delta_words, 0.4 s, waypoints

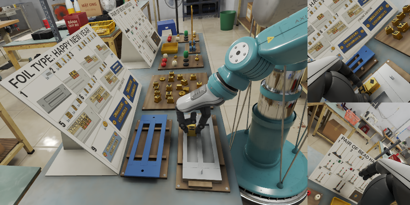R 79 60 954, 0 100 0, -92 0 38, 96, tips 15 -12 123, 21 106 124, 4 106 125. L 56 352 375, -3 100 1, 99 3 -15, 5, tips 15 -32 124, 16 -61 125, 7 -44 64. Base. Camera 379, -7 56 82, 99 13 0

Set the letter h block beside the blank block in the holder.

L up 1 away 2 close 5t501494498i501506499m500500500 B500500500
